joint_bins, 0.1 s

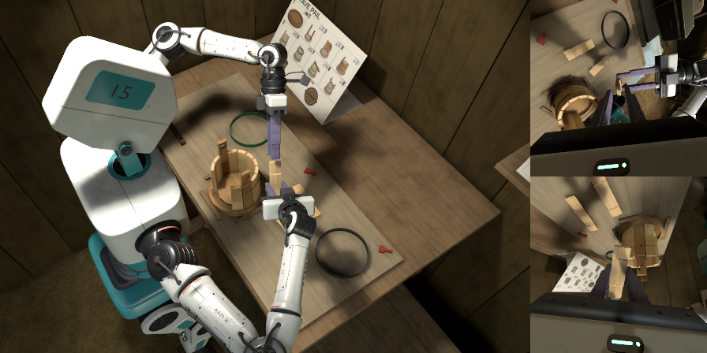R joints 121 81 -113 128 -53 45 151, 398 -141 217, 26 77 -58, -92 39 10, 32. L joints 116 12 -98 69 -33 81 35, 427 -84 292, -30 -51 -81, -26 -77 58, 30. Torso joints 380. Base. Camera 2 -705 1299, 30 47 -83, 84 -54 0

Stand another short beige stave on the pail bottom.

128 128 128 128 128 128 128 0 126 127 127 132 126 122 130 59 128 128 128 128
